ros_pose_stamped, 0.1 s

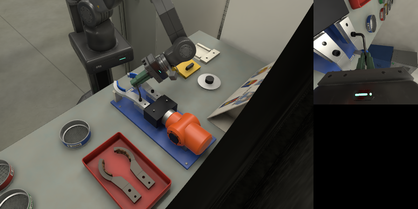R 483 -22 119, -19 -83 -52, -9 -51 85, 5. Base. Camera 1059 -277 723, -55 34 -76, 51 86 2
pose: {position: {x: 0.4833, y: -0.0218, z: 0.1187}, orientation: {x: 0.867, y: -0.087, z: -0.061, w: 0.486}}
gripper: {position: 0.0051}
base: {forward: 0.0000, left: 0.0000, turn_left: 0.000}

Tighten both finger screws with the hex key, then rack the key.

pose: {position: {x: 0.4839, y: -0.0174, z: 0.1182}, orientation: {x: 0.866, y: -0.113, z: -0.076, w: 0.481}}
gripper: {position: 0.0000}
base: {forward: 0.0000, left: 0.0001, turn_left: 0.000}
